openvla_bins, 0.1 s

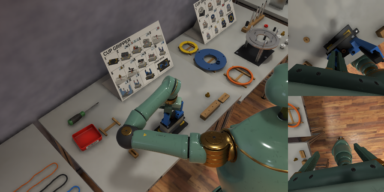R 758 -58 1293, 0 65 76, 82 43 -37, 110. L 114 92 1314, 0 64 76, 99 12 -10, 8. Base. Camera 1184, 0 -65 -76

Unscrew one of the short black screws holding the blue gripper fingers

128 128 128 128 128 128 255 128 128 128 128 105 101 0 128 128 128
